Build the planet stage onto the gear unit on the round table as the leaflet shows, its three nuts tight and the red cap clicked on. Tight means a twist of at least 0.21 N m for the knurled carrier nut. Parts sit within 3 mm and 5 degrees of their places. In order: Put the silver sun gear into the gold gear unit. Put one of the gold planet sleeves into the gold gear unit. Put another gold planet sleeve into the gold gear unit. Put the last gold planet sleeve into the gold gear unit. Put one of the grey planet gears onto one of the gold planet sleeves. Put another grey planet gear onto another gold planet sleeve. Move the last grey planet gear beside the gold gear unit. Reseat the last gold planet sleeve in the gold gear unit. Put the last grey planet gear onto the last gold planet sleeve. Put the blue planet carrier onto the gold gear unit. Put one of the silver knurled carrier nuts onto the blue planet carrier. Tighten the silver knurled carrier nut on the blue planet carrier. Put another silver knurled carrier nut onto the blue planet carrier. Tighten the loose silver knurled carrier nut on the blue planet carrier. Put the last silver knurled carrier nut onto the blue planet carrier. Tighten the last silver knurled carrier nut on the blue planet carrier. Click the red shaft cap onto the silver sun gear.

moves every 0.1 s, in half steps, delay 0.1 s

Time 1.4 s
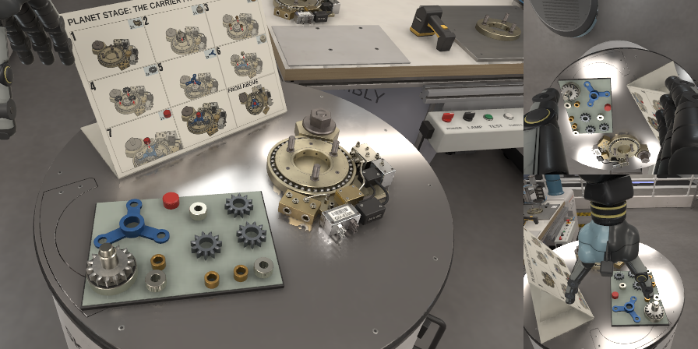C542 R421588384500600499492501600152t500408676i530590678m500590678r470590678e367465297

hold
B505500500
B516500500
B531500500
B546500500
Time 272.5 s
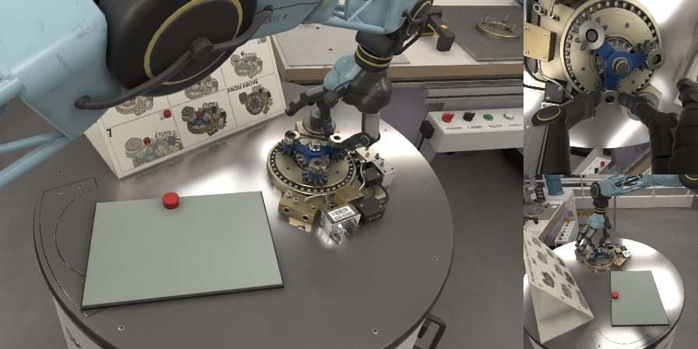C542 R543633424489599513439483577023t500474675i530603672m500520677r470604672e480531330

R497496499502590499500
R497496499500590500500
R497496499501590502500i500497501m500478491
R497496499503588501500t500515495
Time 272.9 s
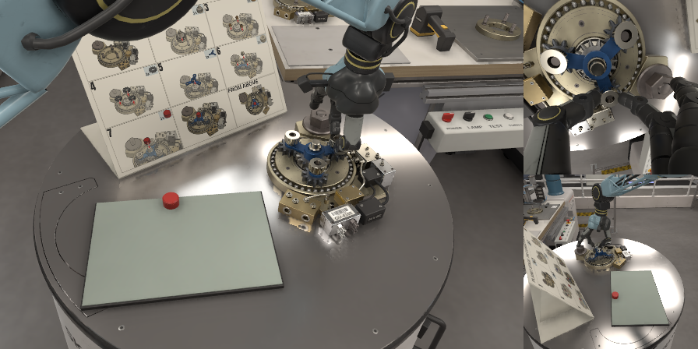C542 R543633424499599517497483599023t500474675i530596675m500520677r470600675e474522330

R497496499502574499500m500479491
R497496499500542500500t500514495m500479492
Rm500480492
hold
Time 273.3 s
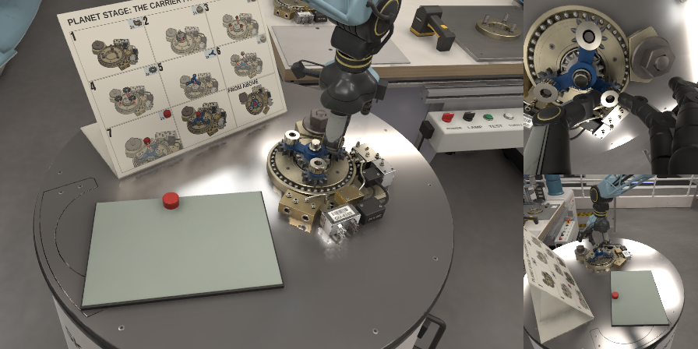C542 R543633424506599516538483591024t500474675i530594676m500521677r470599675e467517335

Rt500513496
hold
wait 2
R497494499m500481493
hold
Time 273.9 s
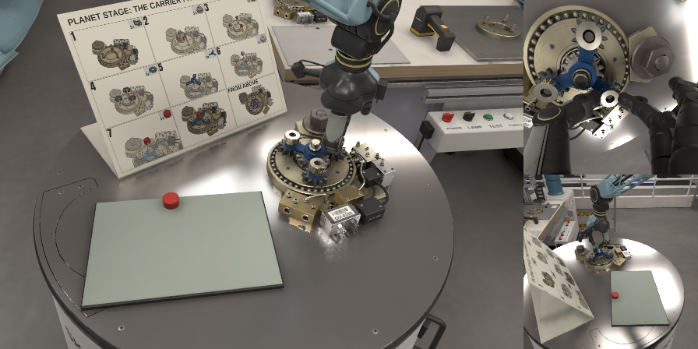C542 R543633424506599516538483591024t500474675i530594676m500521677r470599675e467517335

hold
Rt500512496m500482493
Rt500507498m500490496
R499494498t500501500m500499500
R499492498500496500500t500499500m500501500
R499490498500490500500
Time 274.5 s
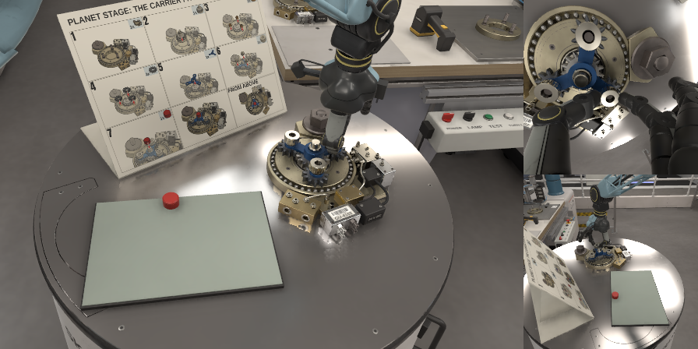C542 R543632424506599516538483591025t500473676i530594676m500522678r470599675e467517335

R500490500500470500500t500499499m500500499
R500494500499442498500m500501500
R501496502499420498500t500496500m500504500
R500498500500410500500
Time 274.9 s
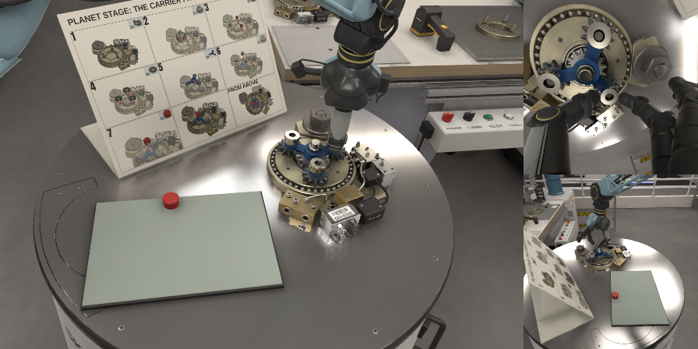C542 R542630424503599517517483597028t500472675i530594676m500523678r470599675e469517332

R501500502501408502500t500497500
R502502499500408500500t500499500i500504498r500503498
R503502501500408500500t500501500i500515492m500502500r500513492
R501500502500408500500i500517491r500519487
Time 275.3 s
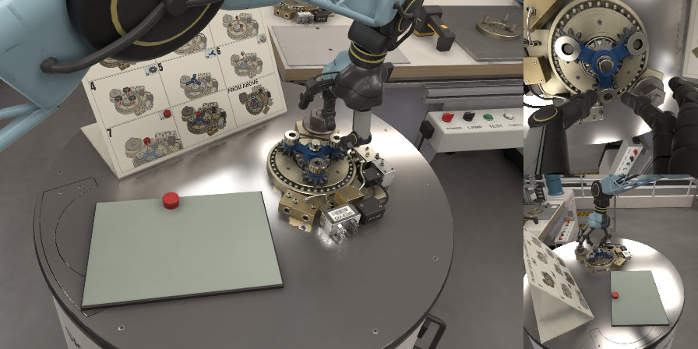C542 R542630424493599515455483588034t500468676i530595676m500526678r470600675e477525328

R500500500498410501500i500520487r500518487
R500500500498410501500i500516489r500513490
R498500501497410499500i500511492
R499502503499410498500i500507495r500504497
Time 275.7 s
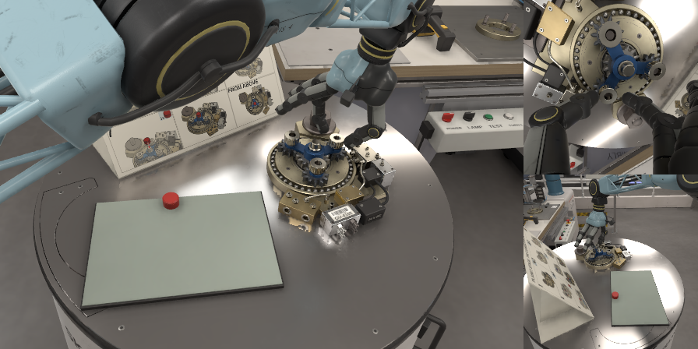C542 R542630424484598508411482543035t500470676i530617663m500528678r470620661e482536331

R498502504499408498500r500502498
R498506501498408501500e505562525
R497510502497408499500i500501499e513566515
R500512500499436498500r500503497e513546506
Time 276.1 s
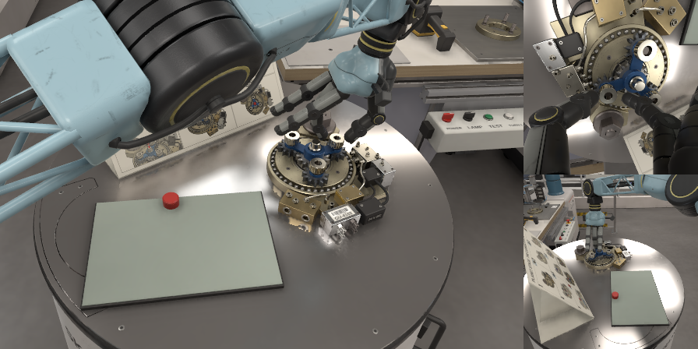C542 R542630425483598497404483480035t500470676i530623658m500528678r470623659e483547336

R498506501499472498500
R499500498m500502501
Rm500503501
Rm500501501r500503497
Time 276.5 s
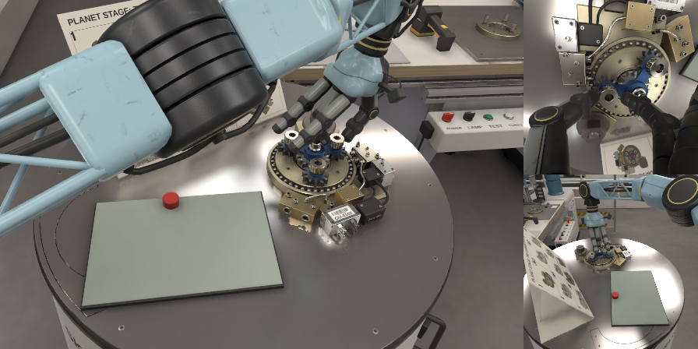C542 R542632425485599492413483453033t500470676i530623658m500526677r470622660e484553337

R499500498500502500500t500504500m500497500
R499500498500506500500m500496500
R501500497500510500500t500499500m500500501
R501498497500516500500t500504499i500500499m500494498r500503498
